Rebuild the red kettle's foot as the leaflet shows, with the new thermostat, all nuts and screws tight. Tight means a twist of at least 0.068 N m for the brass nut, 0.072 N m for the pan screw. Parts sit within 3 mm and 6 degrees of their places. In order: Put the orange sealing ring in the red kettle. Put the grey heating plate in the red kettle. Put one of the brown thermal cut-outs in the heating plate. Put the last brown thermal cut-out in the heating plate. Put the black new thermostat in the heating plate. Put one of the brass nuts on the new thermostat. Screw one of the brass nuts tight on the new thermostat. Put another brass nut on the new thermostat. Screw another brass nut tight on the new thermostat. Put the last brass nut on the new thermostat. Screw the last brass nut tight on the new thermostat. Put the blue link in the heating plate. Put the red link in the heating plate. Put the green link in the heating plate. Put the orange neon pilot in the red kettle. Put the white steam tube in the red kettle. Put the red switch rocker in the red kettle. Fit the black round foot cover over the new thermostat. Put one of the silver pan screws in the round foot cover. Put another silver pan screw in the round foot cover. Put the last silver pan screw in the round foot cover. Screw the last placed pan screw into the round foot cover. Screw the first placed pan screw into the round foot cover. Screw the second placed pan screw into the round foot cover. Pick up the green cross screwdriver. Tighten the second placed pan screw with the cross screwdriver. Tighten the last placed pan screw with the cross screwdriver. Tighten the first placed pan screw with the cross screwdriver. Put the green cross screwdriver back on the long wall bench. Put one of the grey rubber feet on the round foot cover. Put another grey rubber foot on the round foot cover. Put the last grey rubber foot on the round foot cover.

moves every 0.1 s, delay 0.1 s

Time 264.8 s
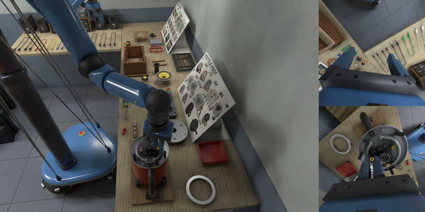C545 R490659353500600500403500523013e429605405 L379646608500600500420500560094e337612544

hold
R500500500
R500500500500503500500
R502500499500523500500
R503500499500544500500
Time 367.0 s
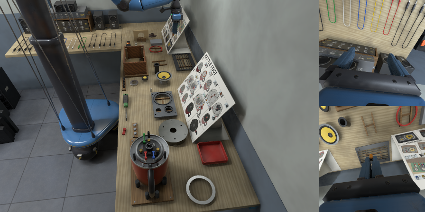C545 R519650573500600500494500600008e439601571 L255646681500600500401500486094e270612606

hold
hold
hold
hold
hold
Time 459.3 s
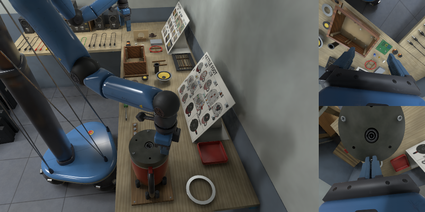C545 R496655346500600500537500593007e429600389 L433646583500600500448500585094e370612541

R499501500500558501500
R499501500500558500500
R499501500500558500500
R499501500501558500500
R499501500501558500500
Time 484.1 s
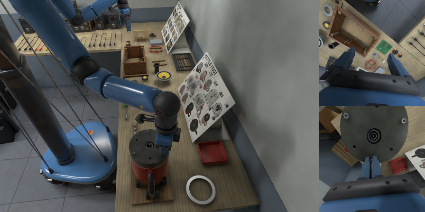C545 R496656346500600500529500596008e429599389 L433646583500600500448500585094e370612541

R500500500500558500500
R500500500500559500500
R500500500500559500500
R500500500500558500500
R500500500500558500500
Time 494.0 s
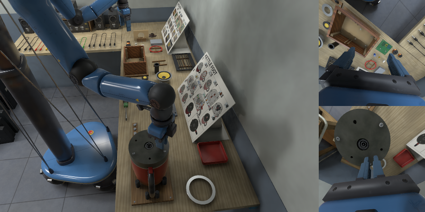C545 R493652352500600500540500592013e425604393 L434646583500600500448500585094e370612541

R486500520500445500500
R486501520500445501500
R487502519500445501500
R487502517500446500500
R489502515500445500500
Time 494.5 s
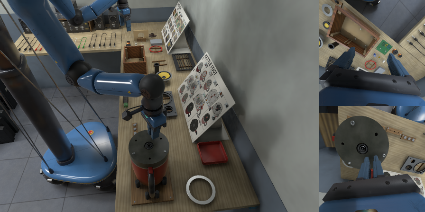C545 R485652363500600500439500580013e417610401 L433646583500600500448500585094e370612541

R491502514500445500500
R493502510500445500500
R495502506500449500500
R498501502500469500500
R500501501500489500500
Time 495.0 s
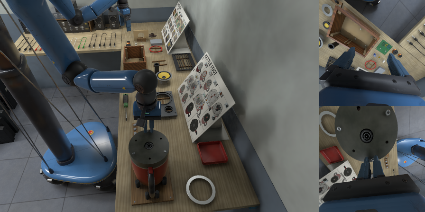C545 R481653369500600500401500489013e411613405 L433646583500600500448500585094e370612541

R500500500
hold
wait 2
R499502500
R499505499
R499505499
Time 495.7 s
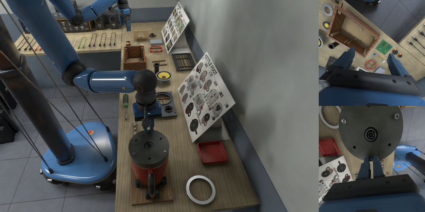C545 R480654369500600500402500480013e411613405 L433646583500600500448500585094e370612541

R500503500500500500487
hold
R500500500
hold
R500500500500504500500
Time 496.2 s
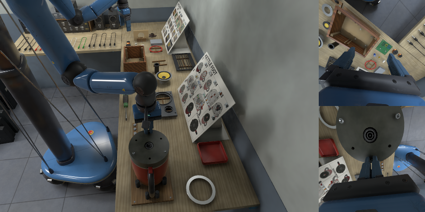C545 R480656369500600500402500480008e411613405 L433646583500600500448500585094e370612541

R500500500500525500500
R500500500500547500500
R500500500500556500500
R500500500500558500500
R500500500500558500500
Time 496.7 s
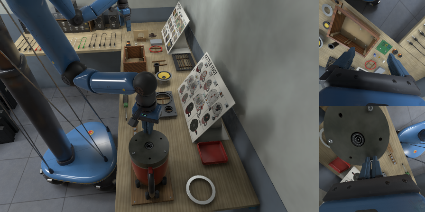C545 R480656369500600500408500538008e411613405 L434646583500600500448500585094e370612541

R500500500500558500500
R499500500500558500500
R499500500500558500500
R499500500500558500500
R500500500500558500500
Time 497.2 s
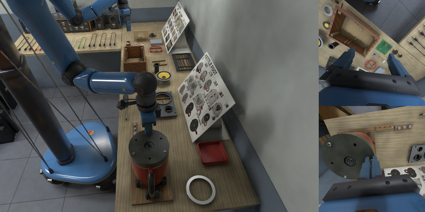C545 R480656369500600500494500600008e411613405 L434646583500600500448500585094e370612541

R500500500501558500500
R500500500501559500500
R500500500500559500500
R500500500500558500500
R500500501500558500500
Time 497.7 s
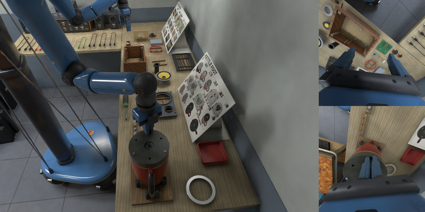C545 R480656369500600500587500549008e411613405 L433646583500600500448500585094e370612541

R500500501500558500500
R500500500500558500500
R500500500500558500500
R500500500500558500500
R500500500500559500500
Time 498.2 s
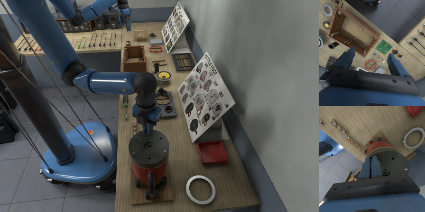C545 R480656369500600500582500443008e411613405 L433646583500600500448500585094e370612541

R500500500500559500500
R501500500500554500500
R501500500500533500500
R501500500500511500500
hold
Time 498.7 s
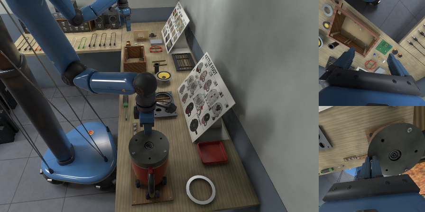C545 R480656369500600500501500400008e411613405 L433646583500600500448500585094e370612541

hold
R501500500500500500514
R501500500500500499506
hold
hold
hold
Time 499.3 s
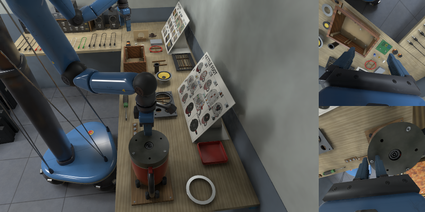C545 R481656369500600500499500400019e411613405 L433646583500600500448500585094e370612541

R499500500
R499500500500496500500
R499500500500475500500
R500500500500453500500
R500500500499444500500
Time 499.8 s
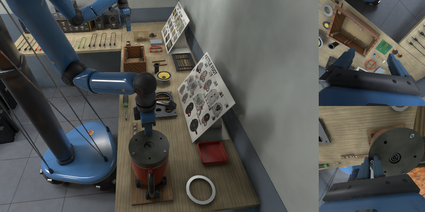C545 R480656369500600500526500403014e411613405 L433646583500600500448500585094e370612541

R500500500499442500500
R500500500500441500500
R500500500500441500500
R500500499500442500500
R500500499500442500500
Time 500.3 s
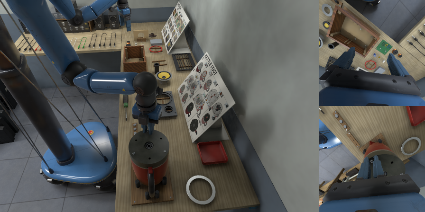C545 R480656369500600500598500481014e410613405 L433646583500600500448500585094e370612541

R500500500500442500500
R500500500500442500500
R500500500500442500500
R500500499500442500500
R500500499500442500500
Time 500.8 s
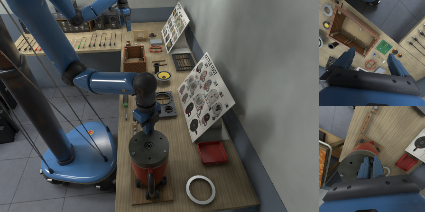C545 R480656369500600500560500580014e411613405 L433646583500600500448500585094e370612541

R500500500500442500500
R500500500499441500500
R500500500499441500500
R500500500500442500500
R499500500500442500500
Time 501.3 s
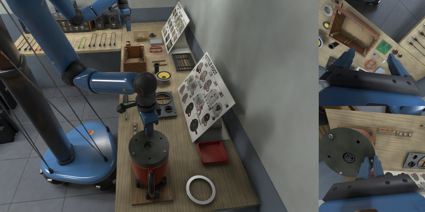C545 R480656369500600500455500589014e411613405 L433646583500600500448500585094e370612541

R499500500500442500500
R500500500500442500500
R500500499500441500500
R500500500500446500486
R500500500500467500500
